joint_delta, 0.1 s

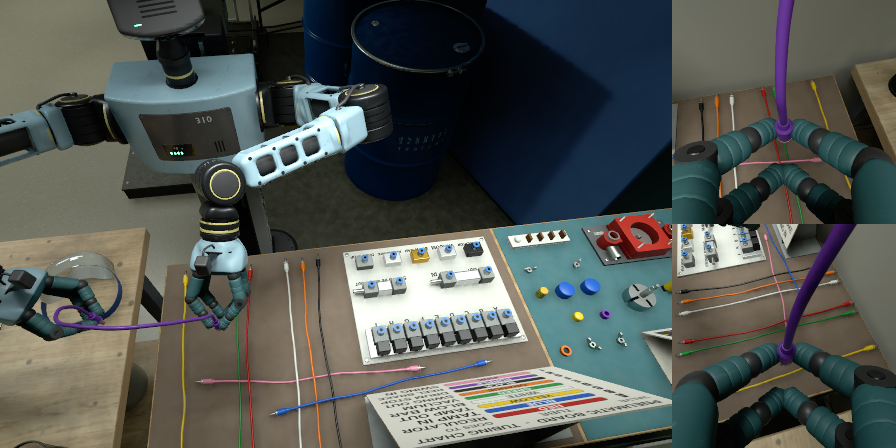R joints 114 51 -98 84 134 -68 46, 556 -142 1162, 19 68 -71, 96 -26 0, 5, tips 19 -9 130, 19 12 130, -19 5 130, -19 -5 130. L joints 123 33 -102 100 -98 67 -31, 584 68 1164, 67 -15 -73, -21 -98 0, 5, tips 19 11 130, 19 -11 131, -19 -5 130, -19 5 129. Torso joints 686. Base. Camera 856 201 1786, -56 11 -82, 16 99 3

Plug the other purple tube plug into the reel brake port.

R501500500502499501502495t500521488i500466477m500470476r500530476 L500502500502500500500495t500479489i500536474m500531477r500470478 B499502500
